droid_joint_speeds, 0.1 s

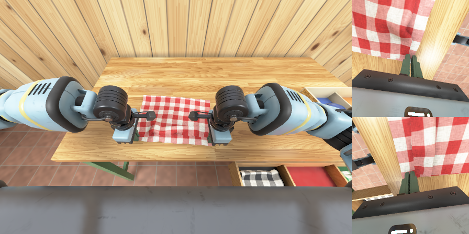R joints 100 39 -80 125 -104 97 -7, 397 -137 814, 0 0 -100, 100 1 0, 2. L joints 114 44 -95 126 -102 85 -9, 407 160 814, 4 0 -100, -100 4 -4, 5. Torso joints 354. Base. Head 0 55. Camera 203 0 1244, 57 0 -82, 0 -100 0

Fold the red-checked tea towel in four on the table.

[-0.01, 0.03, 0.01, 0.04, -0.02, -0.02, 0.00, 0.95, 0.00, 0.00, 0.00, 0.00, 0.00, 0.00, 0.00, 0.93, 0.000, 0.000, 0.000, 0.00, 0.00, 0.00]
